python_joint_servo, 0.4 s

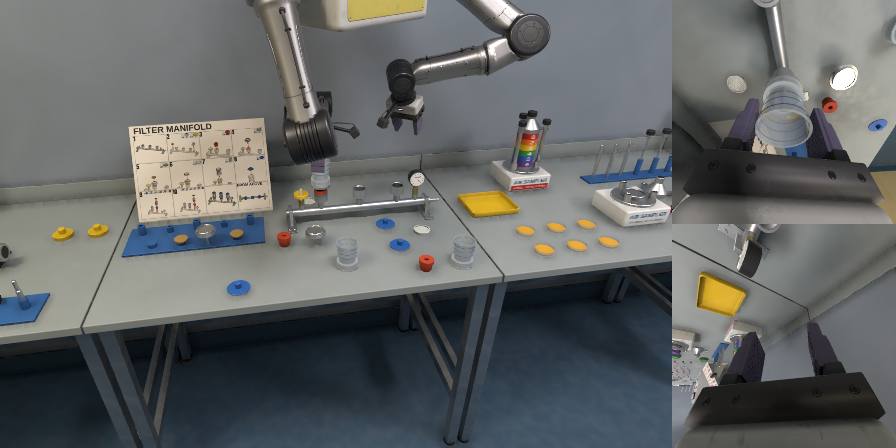R joints -57 23 -38 135 -42 -92 123, -10 -209 279, 9 -41 -91, 98 21 0, 53. L joints -28 8 -45 116 -14 -90 79, 115 34 198, 0 0 -100, -58 82 0, 56. Torso joints 683. Base. Camera -786 846 732, 61 -59 -52, -70 -71 -1
right.servo_j([-1.002, 0.399, -0.666, 2.364, -0.739, -1.605, 2.154])
right.gripper.move(0.053)
left.servo_j([-0.487, 0.141, -0.784, 2.021, -0.245, -1.574, 1.378])
left.gripper.move(0.056)
torso.move(0.683)
base.move(0.000, 0.000, 0.000)

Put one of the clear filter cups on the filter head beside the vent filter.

left.servo_j([-0.488, 0.143, -0.783, 2.023, -0.244, -1.573, 1.378])
left.gripper.move(0.072)
